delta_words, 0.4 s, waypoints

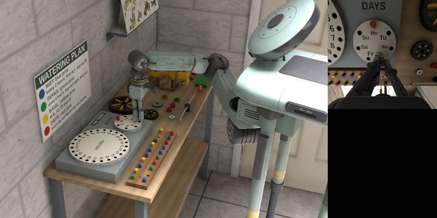R -86 943 1560, 0 100 0, 32 0 95, 10. Base. Camera 1045, 1 51 86, 100 -2 0

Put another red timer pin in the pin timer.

R right 1 down 11 close 10 B500500500
